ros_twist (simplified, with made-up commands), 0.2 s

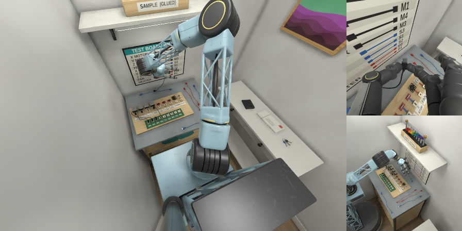R 796 -73 286, 47 -65 -60, -77 -63 9, 9, tips 0 -17 175, 30 95 176, 0 15 178, -30 95 176. Base. Camera 5 177 900, 50 -20 -84, -37 -93 0

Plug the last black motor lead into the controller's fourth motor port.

twist: {linear: {x: -0.059, y: 0.080, z: 0.163}, angular: {x: -0.18, y: -0.18, z: 0.18}}
gripper: {position: 0.000}
thumb: {thumb_x: 0.000, thumb_y: 0.000, thumb_z: 0.000}
index: {index_x: 0.000, index_y: 0.000, index_z: 0.000}
middle: {middle_x: 0.000, middle_y: 0.000, middle_z: 0.000}
ring: {ring_x: 0.000, ring_y: 0.000, ring_z: 0.000}
cmd_vel: {linear: {x: 0.000, y: 0.000}, angular: {z: 0.00}}
